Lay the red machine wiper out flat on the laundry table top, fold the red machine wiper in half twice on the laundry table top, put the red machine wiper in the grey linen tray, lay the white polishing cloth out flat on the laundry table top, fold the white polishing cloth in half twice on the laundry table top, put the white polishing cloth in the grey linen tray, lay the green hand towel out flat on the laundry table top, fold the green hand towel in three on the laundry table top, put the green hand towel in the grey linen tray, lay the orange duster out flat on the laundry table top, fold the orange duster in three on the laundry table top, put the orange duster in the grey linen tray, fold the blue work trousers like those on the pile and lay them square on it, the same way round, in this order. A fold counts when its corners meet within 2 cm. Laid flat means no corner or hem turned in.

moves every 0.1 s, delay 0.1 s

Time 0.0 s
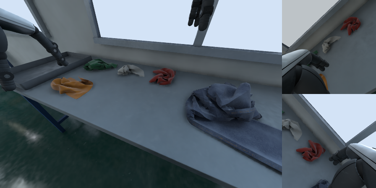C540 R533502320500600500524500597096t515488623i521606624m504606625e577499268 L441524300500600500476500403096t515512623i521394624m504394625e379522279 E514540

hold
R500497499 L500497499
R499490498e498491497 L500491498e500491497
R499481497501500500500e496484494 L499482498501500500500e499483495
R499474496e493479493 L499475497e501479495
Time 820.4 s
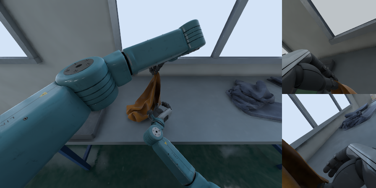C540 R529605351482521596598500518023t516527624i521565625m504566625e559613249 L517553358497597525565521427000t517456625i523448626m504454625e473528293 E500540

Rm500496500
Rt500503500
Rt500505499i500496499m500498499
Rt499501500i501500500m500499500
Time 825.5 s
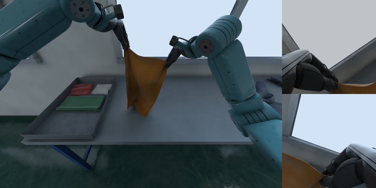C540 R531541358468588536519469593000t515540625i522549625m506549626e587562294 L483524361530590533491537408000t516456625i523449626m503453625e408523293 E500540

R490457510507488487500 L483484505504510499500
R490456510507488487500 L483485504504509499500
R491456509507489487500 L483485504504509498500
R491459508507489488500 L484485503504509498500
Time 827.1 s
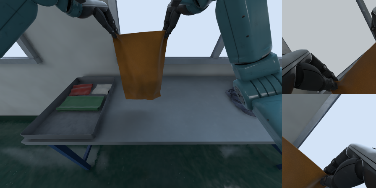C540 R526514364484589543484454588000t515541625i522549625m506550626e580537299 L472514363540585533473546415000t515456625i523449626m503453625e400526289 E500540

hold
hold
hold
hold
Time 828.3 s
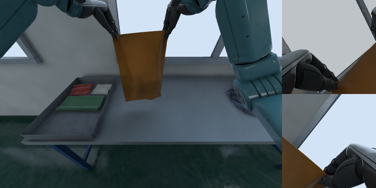C540 R525514364484589543484454588000t515541625i522549625m506550626e579537299 L472514363540585533473546415000t515456625i523449626m503453625e400526289 E500540

hold
hold
hold
hold
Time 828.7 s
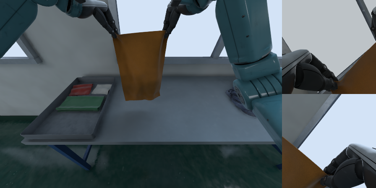C540 R525514364484589543484454588000t515541625i522549625m506550626e579537299 L472514363540585533473546415000t515456625i523449626m503453625e400526289 E500540

hold
hold
hold
hold
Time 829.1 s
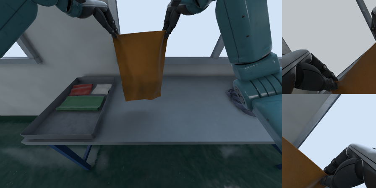C540 R525514364484589543484454588000t515541625i522549625m506550626e579537299 L472514363540585533473546415000t515456625i523449626m503453625e400526289 E500540

hold
hold
hold
hold
hold
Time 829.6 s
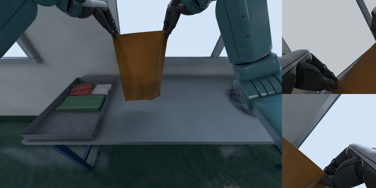C540 R525514364484589543484454588000t515541625i522549625m506550626e579537299 L472514363540585533473546415000t515456625i523449626m503453625e400526289 E500540

hold
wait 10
B501495500
B502487500
B503477500
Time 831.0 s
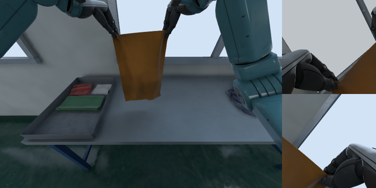C540 R526514364484589543484454588000t515541625i522549625m506550626e580537299 L472514363540585533473546415000t515456625i523449626m503453625e400526289 E500540

B504467500
B505458500
B506451500
B507445500
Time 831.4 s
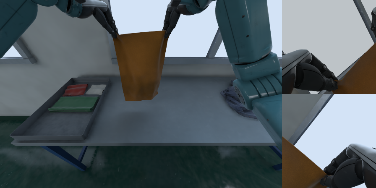C540 R526514364484589543484454588000t515541625i522549625m506550626e583537300 L472514363540585533473546415000t515456625i523449626m503453625e403526289 E500540

B508440501
B509436501
B509434500
B508433500
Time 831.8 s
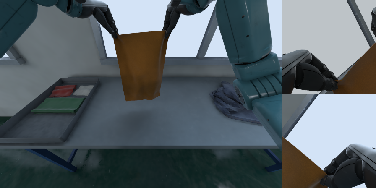C540 R526514364484589543484454588000t515541625i522549625m506550626e580537299 L472514363540585533473546415000t515456625i523449626m503453625e400526289 E500540

B508434500
B508436500
B508439500
B508444501
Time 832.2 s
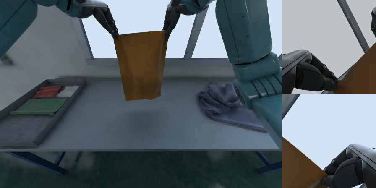C540 R525514364484589543484454588000t515541625i522549625m506550626e579537299 L472514363540585534473546415000t515456625i523449626m503453625e400526289 E500540

B507450501
B505457500
B504466500
B503475500
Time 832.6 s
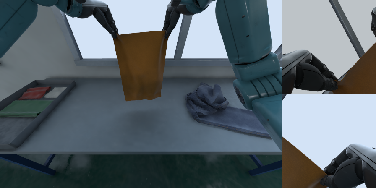C540 R525514364484589543484454588000t515541625i522549625m506550626e581537299 L472514363540585533473546415000t515456625i523449626m503453625e401526289 E500540

B502484500
B501493500
hold
hold
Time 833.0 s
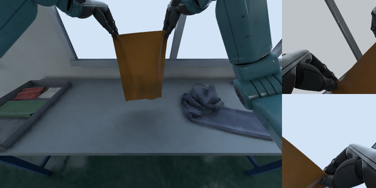C540 R525514364484589543484454588000t515541625i522549625m506550626e579537299 L472514363540585533473546415000t515456625i523449626m503453625e400526289 E500540

hold
hold
hold
hold
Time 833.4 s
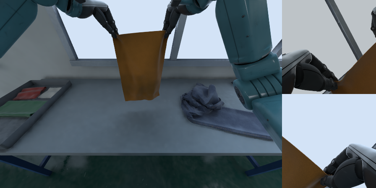C540 R525514364484589543484454588000t515541625i522549625m506550626e579537299 L472514363540585533473546415000t515456625i523449626m503453625e400526289 E500540

hold
hold
hold
hold
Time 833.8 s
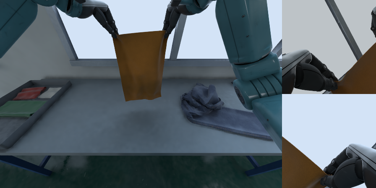C540 R525514364484589543484454588000t515541625i522549625m506550626e579537299 L472514363540585533473546415000t515456625i523449626m503453625e400526289 E500540

hold
hold
hold
hold
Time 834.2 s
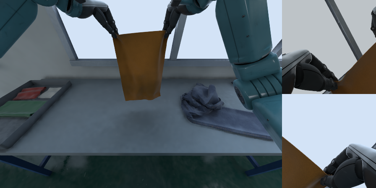C540 R525514364484589543484454588000t515541625i522549625m506550626e579537299 L472514363540585533473546415000t515456625i523449626m503453625e400526289 E500540

hold
hold
hold
hold
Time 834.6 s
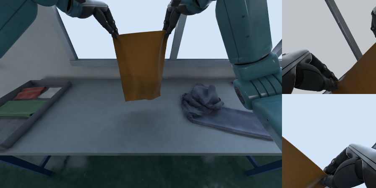C540 R525514364484589543484454588000t515541625i522549625m506550626e579537299 L472514363540585533473546415000t515456625i523449626m503453625e400526289 E500540

hold
hold
hold
hold
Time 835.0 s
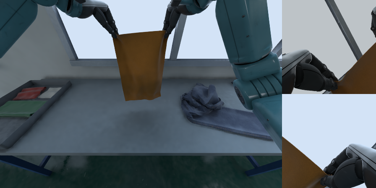C540 R525514364484589543484454588000t515541625i522549625m506550626e579537299 L472514363540585533473546415000t515456625i523449626m503453625e400526289 E500540

hold
hold
hold
hold
hold
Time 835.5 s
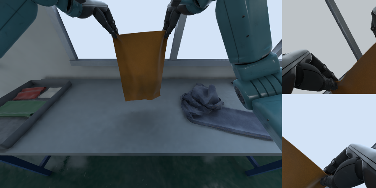C540 R525514364484589543484454588000t515541625i522549625m506550626e579537299 L472514363540585533473546415000t516456625i523449626m503453625e400526289 E500540

R500502514502500500500 L500502514502500500500
R500504527504500501500 L500504528504500499500
R500507534505500501500 L501507536505500499500
R500508534506500501500 L500507535506500499500
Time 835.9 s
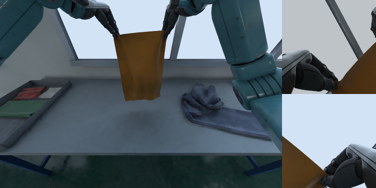C540 R525514370483588545484452586000t514541625i522549625m506550626e578538300 L472514369540584536473548416000t515456625i523449626m503453625e402527291 E500540

R500507532506500501500 L500506533506500499500
R500506531506500501500 L500505533506499499500
R499507530507501501500 L500507531506498499500
R500509527507503500500 L500508528507497500500
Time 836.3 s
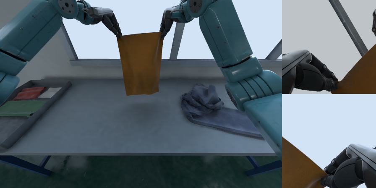C540 R525517385482583553485445582000t514541625i522549625m506550626e574540301 L472517385541580543474555421000t515456625i523449626m503453625e411530295 E500540

R500510525506503500500 L500509526507496500500
R500509525506503500500 L500509525506496499500
R500509525506504500500 L500510525506497499500
R499509523506503499500 L500510524506497500500
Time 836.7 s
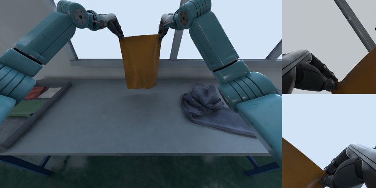C540 R525521395484579559488439578000t514541625i522549625m506550626e571541301 L472520395540577551478561424000t516456625i523449626m503453625e415532297 E500540

R500510515504502499500 L500511515e507503502
R500511506502501500500 L501511505
R501511500 L500511500
R500512498 L499512498
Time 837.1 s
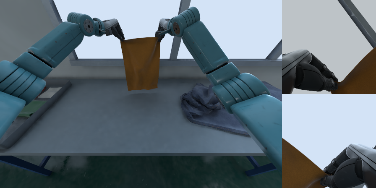C540 R525525402487576564491435575000t514541625i522549625m506550626e569544301 L473525402538574556480565427000t516457625i523449626m503453625e419534298 E500540

R500513493499498501500 L499514493499502499500
R500515487498496501500 L499515487498504499500
R501515484498495501500e518514495 L499515484497505499500
R501517483497495502500 L500516483497505499500
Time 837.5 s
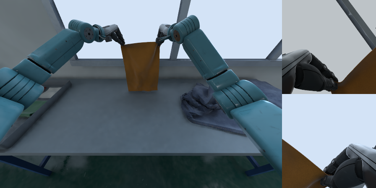C540 R525531398484576563489436576000t514541625i522549625m506550626e574550300 L472531398541574553478564427000t515457625i523449626m503453625e413539297 E500540

R501518483497497501500 L500518483498503499500
R501519483497498500500 L499520483498501500500
R501519482 L500520483497500500500
R501519482498500500500 L501519483497500501500
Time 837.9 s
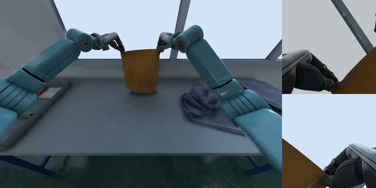C540 R525538392481578559486438577000t514541625i522549625m506550626e578555298 L472538392543576550476562426000t515456625i523449626m503453625e408543294 E500540

R500520484498500500500 L501520484
R499520486498500499500 L499520485498501500500
R499520486498500499500 L499520486
R500518487 L500519487499500500500
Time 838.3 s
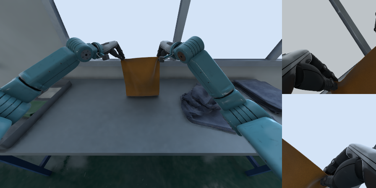C540 R525548384481580557486440579000t514541625i522549625m506550626e583564294 L472548384543577547476560423000t515456625i523449626m503453625e401550290 E500540

R500512492 L501513492
R500504497 L501504497
R500501500499500500500
hold
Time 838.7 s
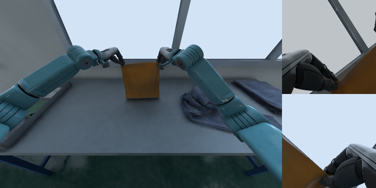C540 R525552381481580557486441579000t514541625i522549625m506550626e584567293 L472552382542578547476559423000t515456625i523449626m503453625e400552289 E500540

hold
L500500500
hold
hold
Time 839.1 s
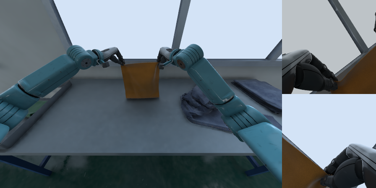C540 R525552381481581556486441580000t514541625i522549625m506550626e584566293 L472552382542578546476559423000t515456625i523449626m503453625e400552289 E500540

hold
B493501500
B479502501
B466503501
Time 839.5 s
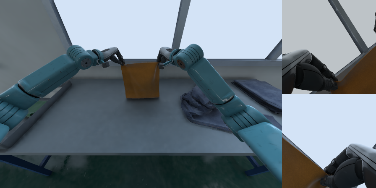C540 R525552381481581556486442580000t514541625i522549625m506550626e584566293 L472552382542578546476559423000t515456625i523449626m503453625e400552289 E500540

B462503501
R500499498 B470503501
B485501500
hold
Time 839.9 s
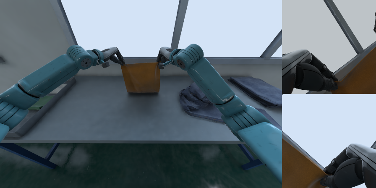C540 R525551381481580556486441580000t514541625i522549625m506550626e584567294 L472551382542578547476559423000t515456625i523449626m503453625e400552290 E500540

hold
hold
hold
hold
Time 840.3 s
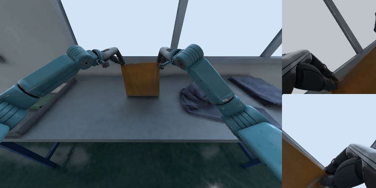C540 R525552381481581556486441580000t514541625i522549625m506550626e584566293 L472552382542578546476559423000t516456625i523449626m503453625e400552289 E500540

hold
hold
hold
hold
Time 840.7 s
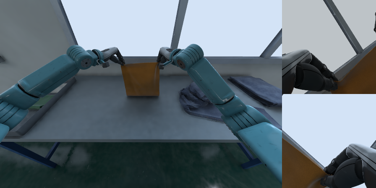C540 R525552381481581556486441580000t514541625i522549625m506550626e584566293 L472552382542578546476559423000t516456625i523449626m503453625e400552289 E500540

hold
hold
hold
hold
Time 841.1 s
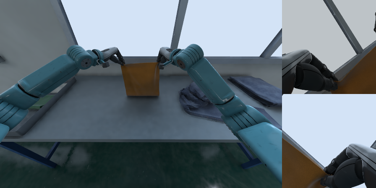C540 R525552381481581556486441580000t514541625i522549625m506550626e584566293 L472552382542578546476559423000t516456625i523449626m503453625e400552289 E500540

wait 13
R500513487 L500514486
R501526473501500500500 L499527472
R501532467 L499534466501500500500
R500532468 L500533467
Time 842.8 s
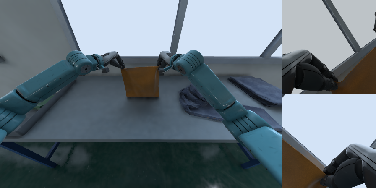C540 R526557376481580556486441580000t514541625i522549625m506550626e587571290 L472557376542578546476559423000t516456625i523449626m503453625e396556286 E500540

R499534469500500500500 L500534468
R500534468501500500500 L500533467501501500500
R500531469 L500530468
R500527471502499501500 L500527471502500499500
